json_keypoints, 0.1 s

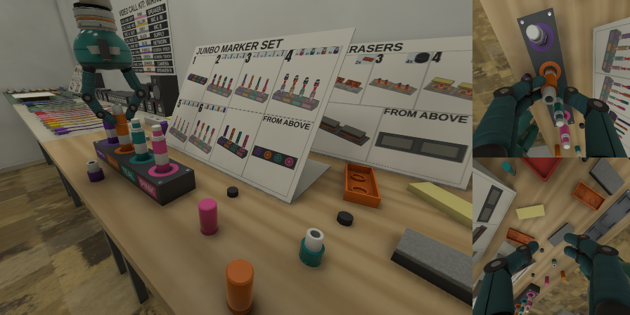R 504 -73 242, 0 0 -100, -76 -65 0, 39, tips 0 -29 145, 12 28 146, -12 28 146. L 328 504 118, 0 -1 -100, 95 -30 1, 16, tips 0 16 145, 12 -16 146, -12 -17 146. Base. Head 40 25. Camera 174 60 205, 70 58 -42, 64 -77 0
{"right": {"points": [503.4, -72.6, 362.2, 526.2, -53.9, 242.2, 481.4, -92.6, 242.2], "thumb": [0.0, -28.6, 145.4], "index": [11.5, 27.5, 146.3], "middle": [-11.5, 27.8, 146.3]}, "left": {"points": [327.6, 505.2, 238.0, 345.1, 498.9, 118.1, 311.2, 509.5, 117.9], "thumb": [0.0, 16.1, 145.0], "index": [11.5, -16.4, 146.1], "middle": [-11.5, -16.6, 146.5]}, "base": [0.0, 0.0, 0.000], "head": [0.697, 0.429]}

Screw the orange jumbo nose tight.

{"right": {"points": [503.3, -73.0, 362.2, 526.2, -54.1, 242.1, 481.2, -93.0, 242.2], "thumb": [0.0, -28.2, 145.3], "index": [11.5, 27.1, 146.2], "middle": [-11.5, 28.0, 146.2]}, "left": {"points": [326.6, 502.7, 237.9, 334.5, 494.6, 118.0, 319.7, 509.5, 117.9], "thumb": [0.0, 1.6, 139.2], "index": [11.5, -6.7, 142.5], "middle": [-11.5, -4.5, 141.9]}, "base": [0.0, 0.2, 0.000], "head": [0.695, 0.429]}
